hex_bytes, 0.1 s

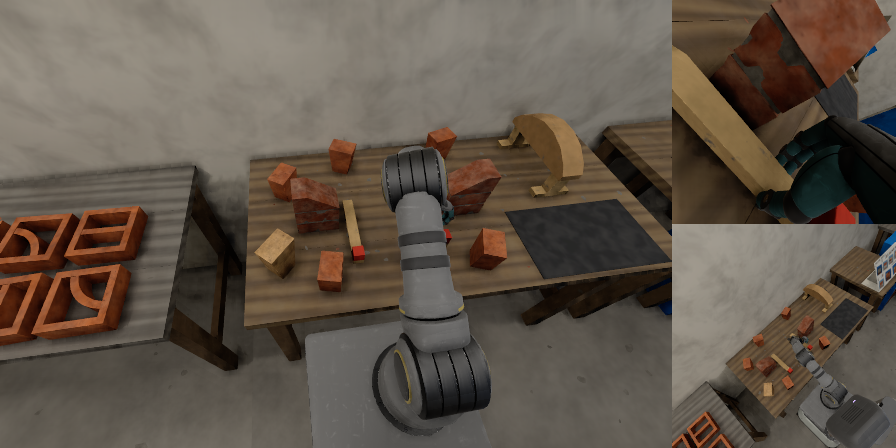R 300 731 520, -2 99 -11, 99 4 14, 26, tips 13 19 104, 17 58 105, 4 58 106. Base. Head -8 55. Camera 772, 0 82 57, 100 0 0

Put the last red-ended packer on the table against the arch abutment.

7E08078327B78487E9DDB800800800800800800800800800800800800800800
